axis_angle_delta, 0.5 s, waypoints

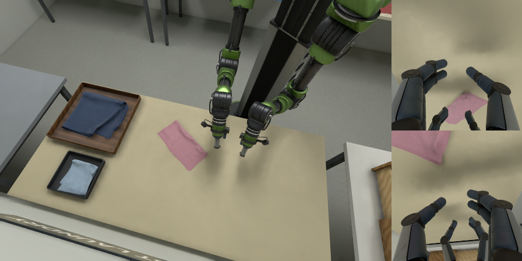R 513 167 121, -11 17 -98, -85 -52 0, 40, tips 0 -29 146, 12 28 147, -12 28 147. L 445 260 102, 0 -2 -100, 85 52 -1, 35, tips 0 27 146, 12 -26 146, -12 -26 146. Base. Camera 895 395 1016, -32 -34 -88, -77 63 3

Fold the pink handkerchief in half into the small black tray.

right position: 0.0 0.0 0.0; gripper: 4.0; thumb: 0.0 0.0 0.1; index: 0.0 0.0 0.0; middle: 0.0 0.0 0.0
left position: 0.0 0.0 0.0; rotation: 1.00 0.04 -0.03 0.1; gripper: 3.6; thumb: 0.0 0.0 0.0; index: 0.0 0.0 0.0; middle: 0.0 0.0 0.0
base: 3.8 -8.4 6.8
